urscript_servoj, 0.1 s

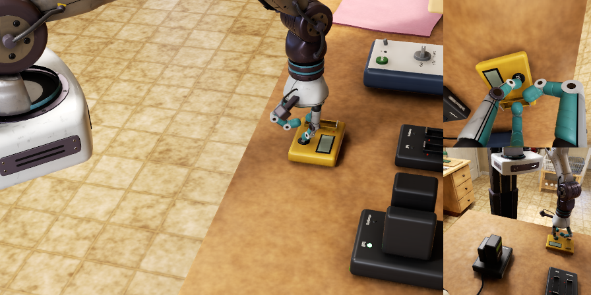R joints 1 76 64 39 -91, 532 -8 946, 2 0 -100, 0 100 0, 8, tips 0 1 123, 14 8 91, -14 8 91. Torso joints 830. Camera -72 -891 1686, 36 73 -58, 88 -47 -4
servoj([0.0191, 1.3186, 1.1135, 0.6841, -1.5911])
rq_move(238)
set_thumb([0.000, 0.001, 0.123])
set_index([0.014, 0.008, 0.091])
set_middle([-0.014, 0.008, 0.091])
set_torso([0.830])

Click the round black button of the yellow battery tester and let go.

servoj([0.0185, 1.3035, 1.1271, 0.6866, -1.5908])
rq_move(239)
set_index([0.014, 0.008, 0.092])
set_middle([-0.014, 0.008, 0.092])
